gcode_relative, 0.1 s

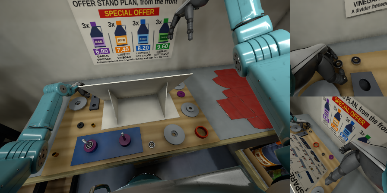R 579 -232 361, -33 15 -93, 90 34 -26, 96, tips 15 -12 123, 21 106 124, 4 106 125. L 673 278 10, 17 -44 -88, -94 -35 0, 26, tips 16 -19 106, 16 -75 108, 6 -44 74. Base. Camera 130 -13 526, 65 -11 -75, -16 -99 0

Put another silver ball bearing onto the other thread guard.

T2 G91 G1 X0.0 Y0.0 Z0.0 A0.0 B0.0 C0.0 S25.7
